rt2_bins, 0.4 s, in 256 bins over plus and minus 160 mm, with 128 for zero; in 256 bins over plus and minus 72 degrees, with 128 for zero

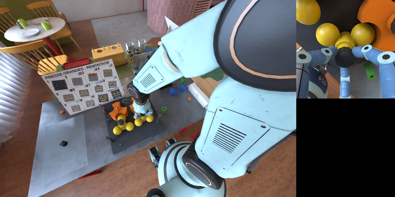R 277 120 932, 0 0 -100, 48 -88 0, 29, tips 0 -23 146, 19 11 145, -20 10 145. Base. Camera 38 184 1489, 49 -21 -85, -38 -92 0

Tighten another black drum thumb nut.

0 128 128 128 128 128 65 230 128 128 128 128 128 128 128 128 128 128 128 128
